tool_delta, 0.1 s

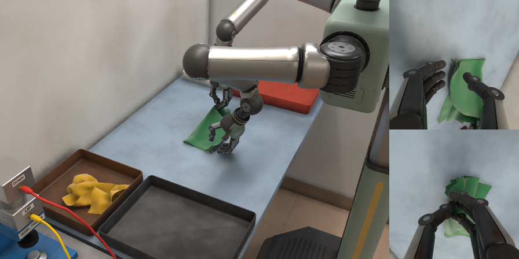R 105 846 1426, 0 100 0, 88 0 -48, 0, tips 0 -5 146, 23 -1 144, 0 11 149, -23 -4 144. L 87 890 1215, -44 87 24, -76 -50 41, 34, tips 0 27 145, 23 -25 146, 0 -25 146, -23 -25 147. Base. Camera 933, 0 56 83, 100 0 0

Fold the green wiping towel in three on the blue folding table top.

R500500500500500500501t500512494i500500500m500487495r500499499 L500500505500500500501t500500500i500500500m500500500r500501500 B500500500
